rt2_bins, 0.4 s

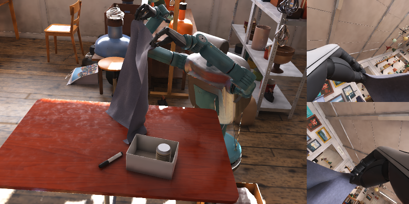R 563 -257 1264, 88 8 -46, 46 9 88, 0, tips 15 40 125, 22 54 126, 4 51 125. L 767 85 1268, 88 -24 -40, -39 10 -92, 0, tips 15 -40 126, 22 -53 126, 4 -51 127. Camera 1559 921 1684, -59 -61 -52, -74 67 5

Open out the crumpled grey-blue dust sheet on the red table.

0 107 145 179 138 106 132 255 128 128 128 128 128 128 128 128 128 140 132 177 118 97 130 255 128 128 128 128 128 128 128 128 128
